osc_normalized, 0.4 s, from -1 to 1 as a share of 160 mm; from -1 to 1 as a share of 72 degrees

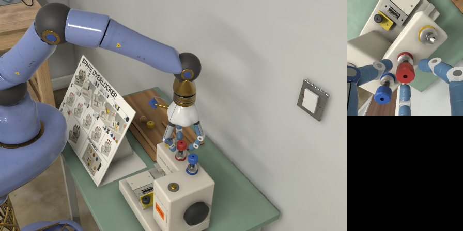R 357 -426 267, 0 0 -100, 100 -8 0, 44, tips 0 -30 146, 26 15 146, -26 15 146. Base. Camera -288 -1024 1037, 57 56 -61, 72 -69 4

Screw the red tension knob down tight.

[0.001, -0.001, -0.003, 0.002, -0.001, 0.651, 0.48, 0.000, 0.013, 0.000, -0.025, -0.019, -0.007, 0.024, -0.015, -0.007, 0.000, 0.000, 0.000]
